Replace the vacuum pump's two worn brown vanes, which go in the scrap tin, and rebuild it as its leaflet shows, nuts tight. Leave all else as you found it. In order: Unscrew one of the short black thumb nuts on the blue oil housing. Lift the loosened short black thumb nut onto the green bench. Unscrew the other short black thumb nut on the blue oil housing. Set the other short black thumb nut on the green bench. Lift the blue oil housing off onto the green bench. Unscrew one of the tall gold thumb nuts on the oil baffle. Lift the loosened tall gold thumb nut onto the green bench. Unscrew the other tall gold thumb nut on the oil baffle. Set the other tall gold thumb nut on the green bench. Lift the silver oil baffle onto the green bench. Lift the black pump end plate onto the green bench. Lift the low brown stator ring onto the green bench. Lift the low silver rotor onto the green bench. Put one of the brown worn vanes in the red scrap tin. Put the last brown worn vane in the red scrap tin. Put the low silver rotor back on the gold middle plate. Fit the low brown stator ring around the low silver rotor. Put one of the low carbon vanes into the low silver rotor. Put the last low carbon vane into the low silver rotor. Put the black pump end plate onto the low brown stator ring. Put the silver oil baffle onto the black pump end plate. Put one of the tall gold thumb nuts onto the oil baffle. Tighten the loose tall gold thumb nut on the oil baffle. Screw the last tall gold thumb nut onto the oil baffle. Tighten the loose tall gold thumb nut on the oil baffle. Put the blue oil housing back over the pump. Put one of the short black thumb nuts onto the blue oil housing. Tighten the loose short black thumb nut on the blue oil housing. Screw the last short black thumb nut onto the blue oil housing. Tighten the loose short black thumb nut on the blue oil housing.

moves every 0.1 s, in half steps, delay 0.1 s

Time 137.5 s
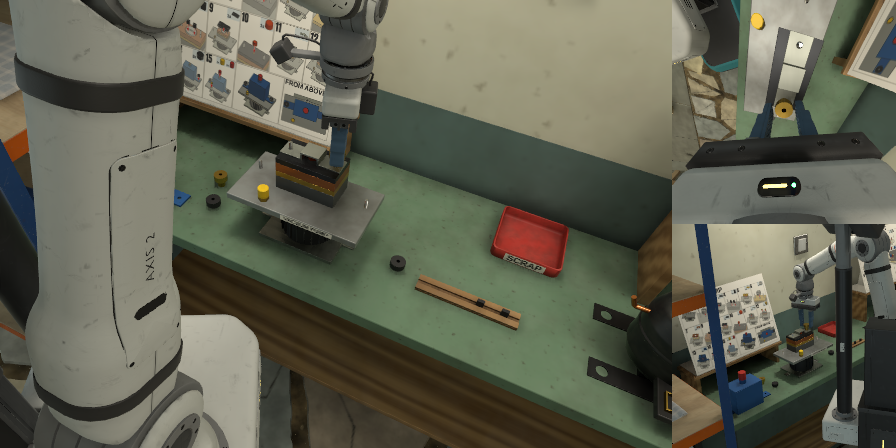C547 R507620395502600500519500598031e472520320

R500500500502614500500
R500500502502614500500
R500500502500616500500
R498500500500608500487
R500500500500568500500
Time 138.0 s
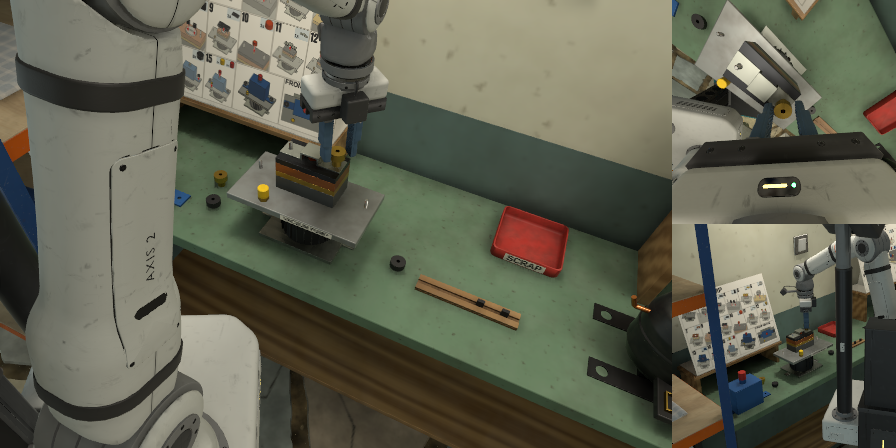C547 R507620398501600498595500532031e472520320

R500498500500526500500
hold
hold
R502498500500498500495
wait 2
R500500500500452500500
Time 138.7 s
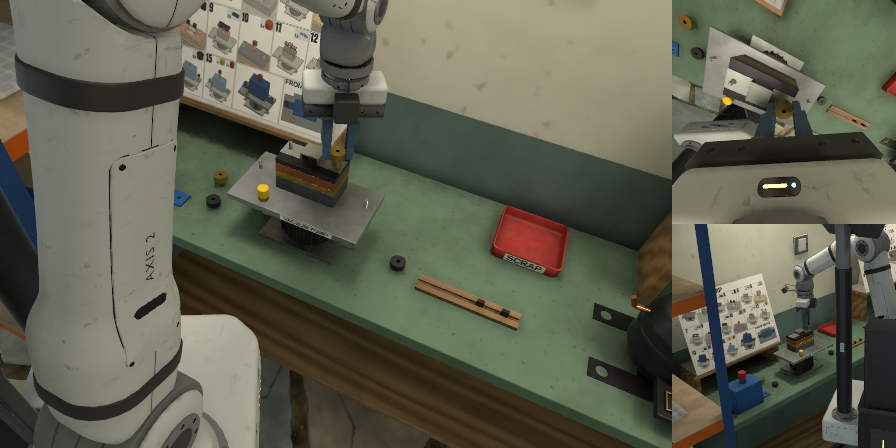C547 R507620398501600498599500512022e472520320

R500500500500406500500
R500500500500386500500
R500500500500384500500
R500500500500384500500
R500500500500384500500
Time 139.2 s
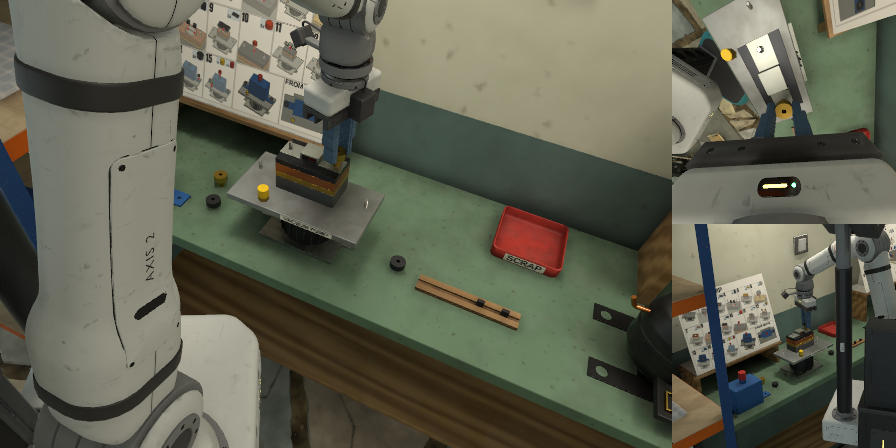C547 R506620396502600499556500583022e472520320

R500500500500386500500
R500500500500386500500
R500500500500384500500
R500500500500384500500
R500500500500384500500
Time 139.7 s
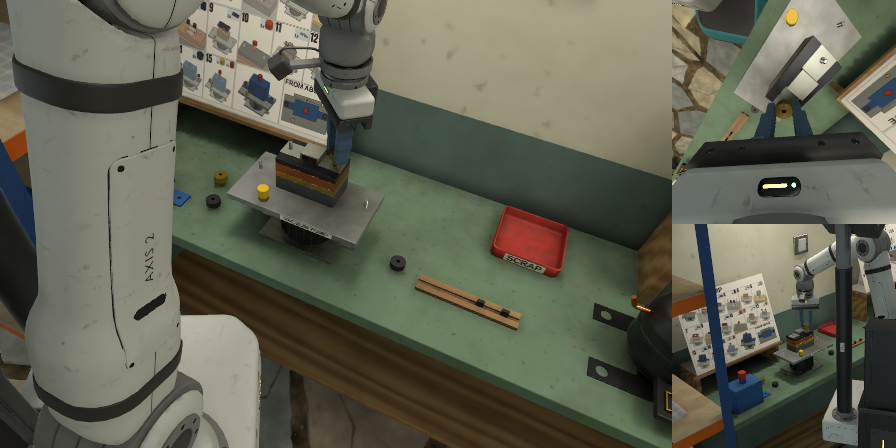C547 R508620394501600501455500589022e472520320

R500500502500384500500
R500500502500386500500
R500500502500386500500
R500500502500384500500
R499500502500384500500
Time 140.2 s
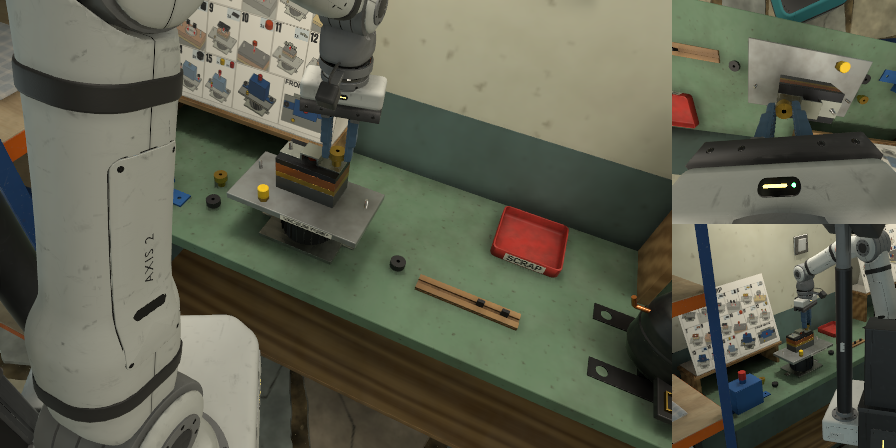C547 R511620394500600502400500505022e472520320

R499500502500384500500
R499500502500384500500
R499500502500384500500
R498500500500386500500
R498500500500386500500
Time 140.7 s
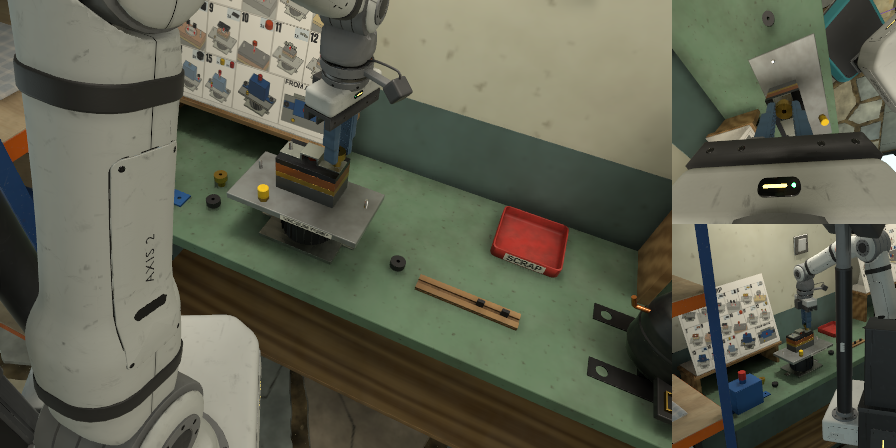C547 R512620396498600501447500415022e472520320

R500500500500384500500
R500500500500384500500
R500500500500384500500
R500500500500384500500
R500500500500392500500
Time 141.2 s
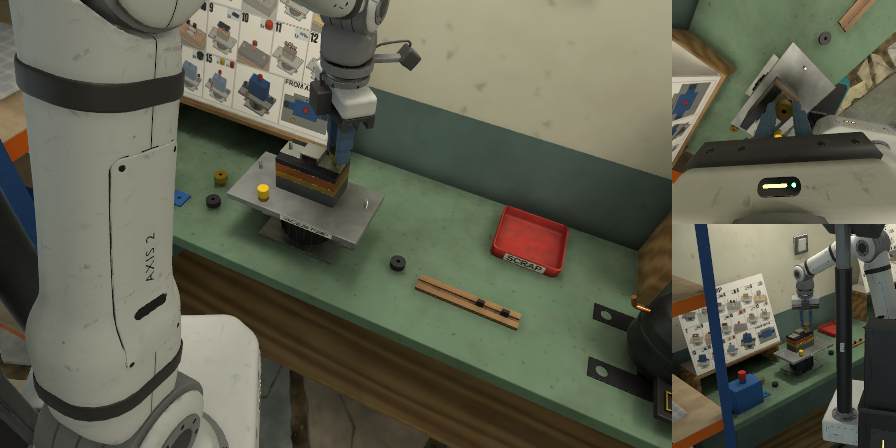C547 R510619399499600499548500412022e472520320

R500500500500432500500
R500500500500474500500
hold
hold
R500500500500500500514
R500500500500500500509
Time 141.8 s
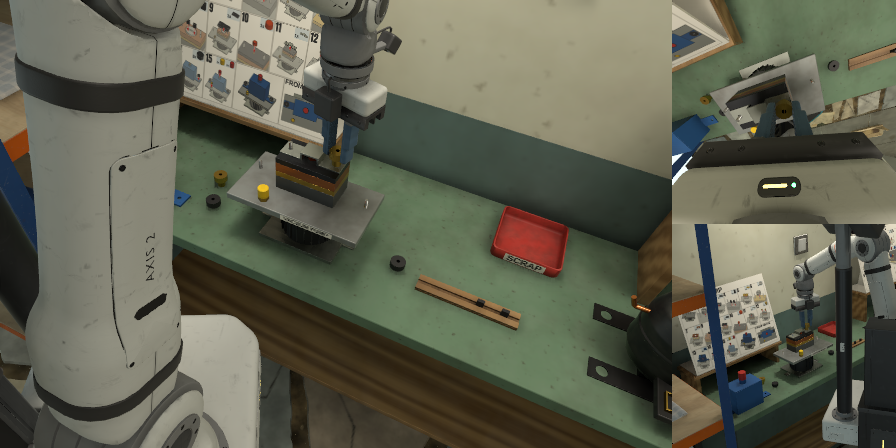C547 R509619399499600498579500438022e472520320

hold
hold
R500500498500508500500
R500498500500548500500
R500498500500590500500
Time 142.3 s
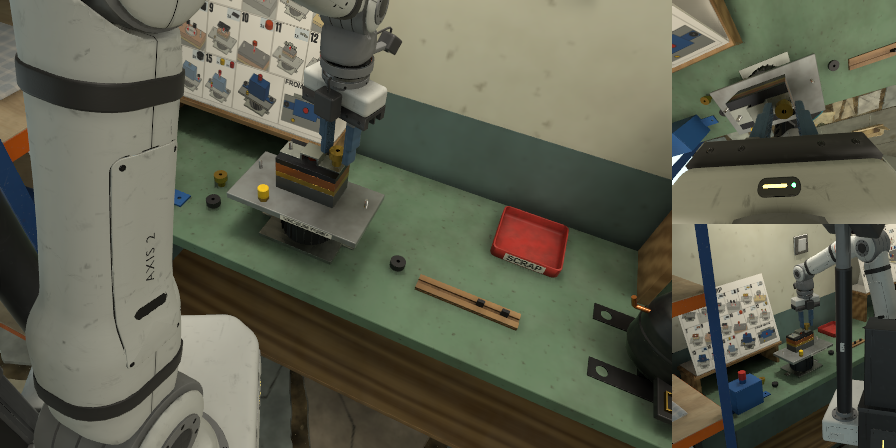C547 R509620399499600498578500437031e472520320

R498500500500610500500
R498502500500614500500
R498500500500616500500
R500498502500616500500
R500498500500616500500
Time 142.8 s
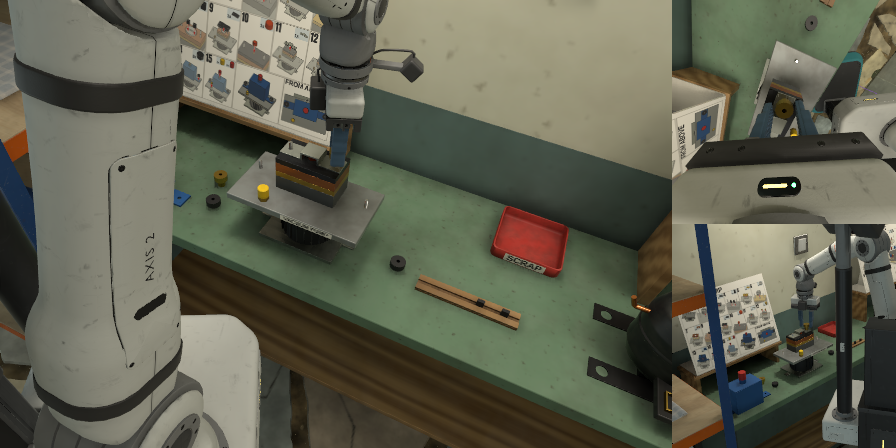C547 R511620398498600500494500400031e472520320

R500498500500616500500
R500500500500614500500
R500500500498614500500
R500500498498616500500
R500500500500616500500
